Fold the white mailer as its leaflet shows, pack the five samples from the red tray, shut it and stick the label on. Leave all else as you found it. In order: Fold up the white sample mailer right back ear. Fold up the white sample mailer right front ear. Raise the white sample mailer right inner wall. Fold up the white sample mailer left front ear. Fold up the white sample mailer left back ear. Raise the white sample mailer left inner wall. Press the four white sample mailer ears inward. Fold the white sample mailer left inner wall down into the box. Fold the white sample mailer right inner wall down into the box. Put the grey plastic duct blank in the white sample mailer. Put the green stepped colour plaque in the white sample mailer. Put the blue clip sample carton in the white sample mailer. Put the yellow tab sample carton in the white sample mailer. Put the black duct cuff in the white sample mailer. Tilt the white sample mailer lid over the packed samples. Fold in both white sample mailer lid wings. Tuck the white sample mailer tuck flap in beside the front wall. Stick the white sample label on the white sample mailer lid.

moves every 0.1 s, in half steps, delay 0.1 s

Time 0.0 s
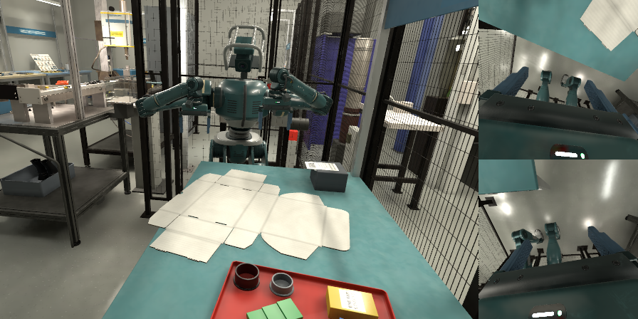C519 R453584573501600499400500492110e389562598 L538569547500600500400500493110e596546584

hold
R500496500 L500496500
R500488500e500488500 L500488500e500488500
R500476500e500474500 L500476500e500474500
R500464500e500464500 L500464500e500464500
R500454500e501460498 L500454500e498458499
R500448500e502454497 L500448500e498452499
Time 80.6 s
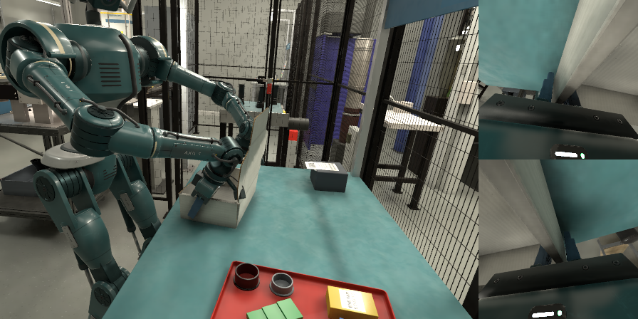C519 R471604430456589511475500403032e431536388 L486604487455588512474500403028e484535548

R502494501 L502496501
hold
hold
L500500500
hold
hold
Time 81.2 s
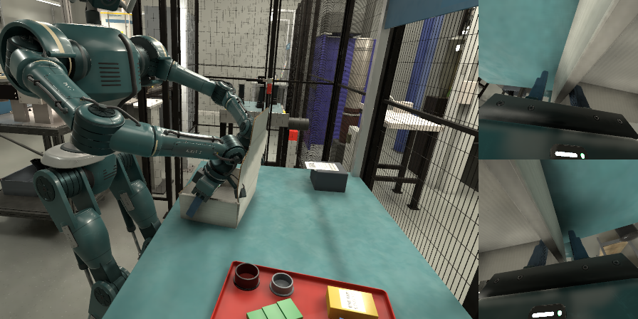C519 R472602430455588512475500403039e432536388 L486603487454588512474500403040e484535548

hold
L498500499
L497500500
hold
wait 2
R500470500497500488500 L502470501497500485500
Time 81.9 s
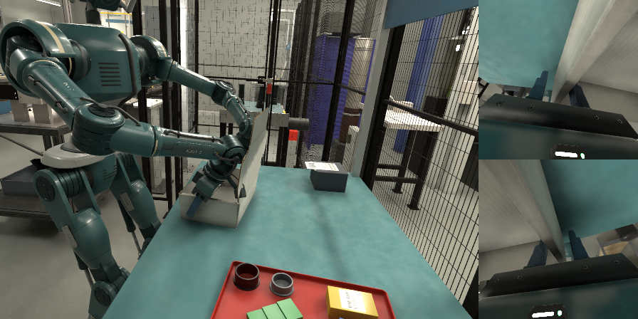C519 R472603430455588512475500403039e432536388 L486603487454588512474500403040e484535549

R500438500494500472500 L504438501492500471500
R501418498490500464500 L504418501490500464500
R498420496490502467536 L503424502490502467490e506450538
R493420477493510477500 L505448509492514478500
R485420455496520489500 L505472517495530491500
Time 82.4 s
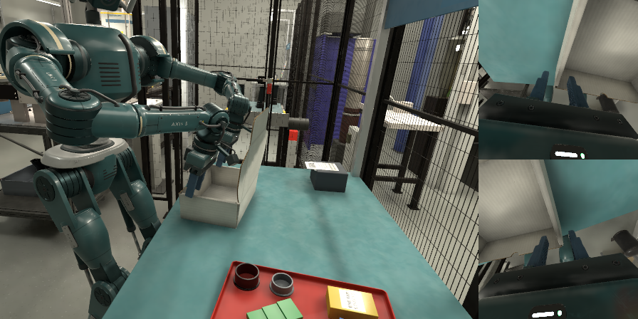C519 R471584428479598506472500404049e424527376 L487586488479598506470499404030e485524559

R481416444497526498500e459452452 L504484518497538498500
R479416443496528499500e460454458 L504484521497538498500
R479416443497526498500e459456462 L505486522496538499500
R479416443497526498500 L504484521494538498500
R480414441497526498500 L504484521495538496500
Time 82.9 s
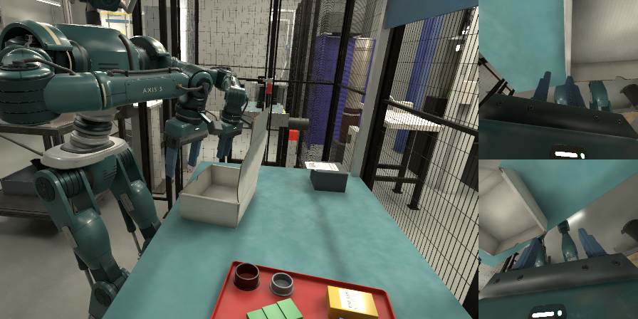C519 R466562413484598507450498413075e413515365 L488582493483598508440496420030e485521564

R479418443497526498500 L504484521495538496500
R479418443495526496500e456454475 L505486522497538498500
R478418444494524498500e455446480 L504486521496538499500
R479414443494526498500e455442482 L504484521494538498500
R481424447497524498500e457450486 L502486520495536496500
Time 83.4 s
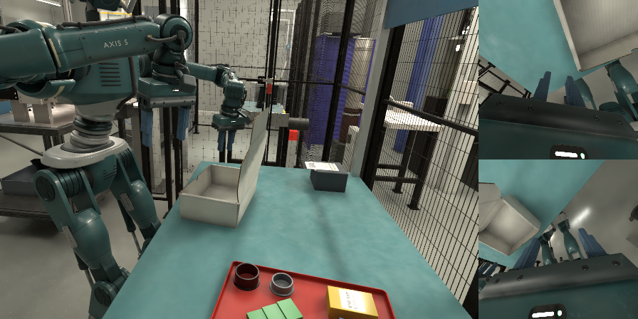C519 R460540398489599506431497428075e401503359 L489578499489599508416495445030e483519569

R488450467498516499500e475470493 L503490512497522498500
L499498504500508500500
R501500498
hold
hold
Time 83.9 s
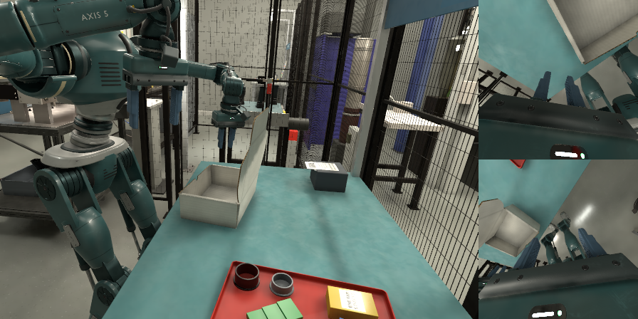C519 R458534394490599506426496433075e398499358 L489577501490599508411495454030e483517571

R500500500 B501497505
B503493514
B506486525
B508481534
L501500498 B511476543
